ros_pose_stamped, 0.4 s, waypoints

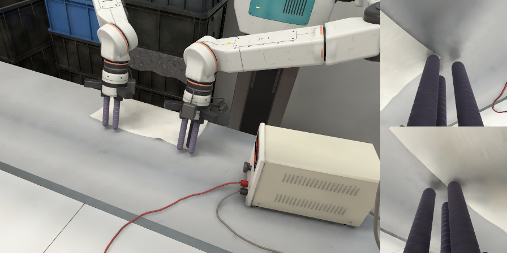R 569 -356 18, 25 0 -97, -97 1 -25, 21. L 568 -122 19, 29 0 -96, 49 86 14, 21. Camera 1152 67 569, -75 -24 -62, -36 93 8
right_pose: {position: {x: 0.5686, y: -0.3558, z: 0.0180}, orientation: {x: -0.698, y: 0.705, z: -0.089, w: 0.088}}
right_gripper: {position: 0.0211}
left_pose: {position: {x: 0.5679, y: -0.1220, z: 0.0186}, orientation: {x: 0.261, y: 0.954, z: 0.037, w: 0.140}}
left_gripper: {position: 0.0210}

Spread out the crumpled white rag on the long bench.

right_pose: {position: {x: 0.6304, y: -0.3559, z: 0.0142}, orientation: {x: -0.698, y: 0.705, z: -0.091, w: 0.090}}
left_pose: {position: {x: 0.6302, y: -0.1214, z: 0.0154}, orientation: {x: 0.262, y: 0.952, z: 0.040, w: 0.155}}
left_gripper: {position: 0.0211}
